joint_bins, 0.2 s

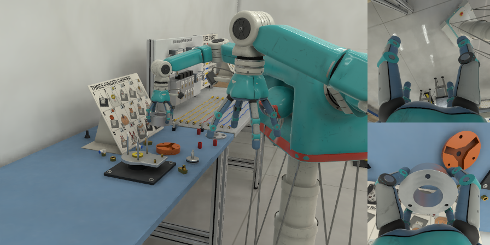R joints 54 87 -63 99 92 -76 -1, 424 -482 114, 0 0 -100, 91 43 0, 93, tips 0 -54 123, 52 0 123, 0 53 123, -54 0 123. L joints 56 87 -27 123 -71 107 -36, 338 365 305, 0 0 -100, 0 -100 0, 126, tips 0 73 123, 73 0 123, 0 -73 123, -73 0 123. Torso joints 457. Base. Camera 598 1110 536, -17 -95 -26, -99 16 3

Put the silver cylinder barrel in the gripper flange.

144 110 133 133 124 108 126 159 128 128 128 128 128 128 128 128 128 128 128 128 128 128 128 128 128 128 128 255 128 128 128 128 128 128 128 128 128 128 128 128 129 128 128 128
